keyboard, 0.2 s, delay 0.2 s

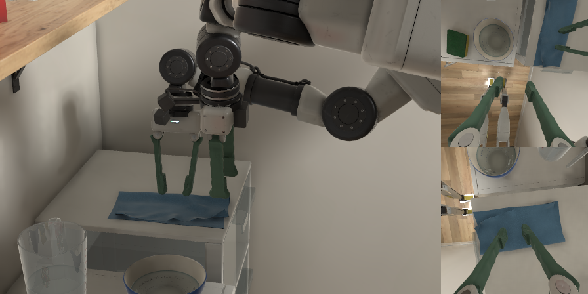R -88 650 1375, -4 97 -23, -99 -1 12, 35. L 10 541 1182, 4 99 16, 21 -17 96, 54. Camera 1582, 0 38 93, 100 -1 0

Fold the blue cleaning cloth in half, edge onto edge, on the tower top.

R> d1 k1 e1 L> a3 f4 w6 i1 x36
